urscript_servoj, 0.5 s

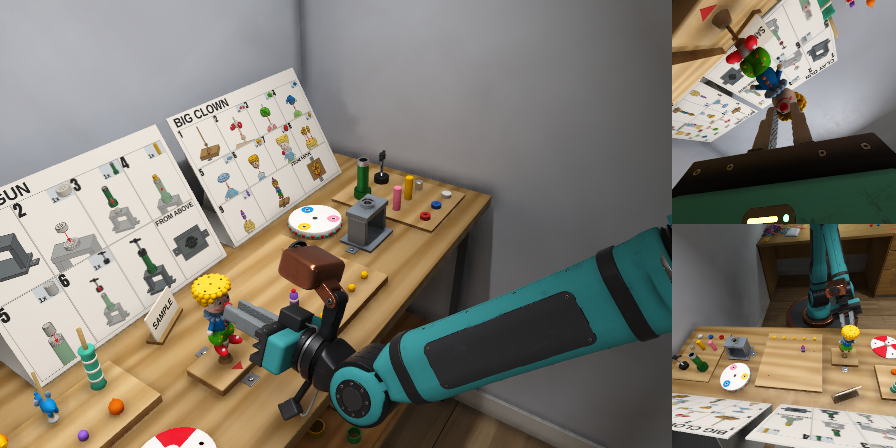R joints -33 -12 142 25 -46 3, 588 266 125, 96 27 4, -26 89 37, 19. Camera 50 528 645, 65 -54 -54, -64 -77 -1
servoj([-0.5838, -0.2046, 2.4755, 0.4436, -0.7980, 0.0442])
rq_move(212)

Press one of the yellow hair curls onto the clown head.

servoj([-0.4489, -0.3401, 2.4665, 0.2645, -0.2831, 0.0673])
rq_move(204)
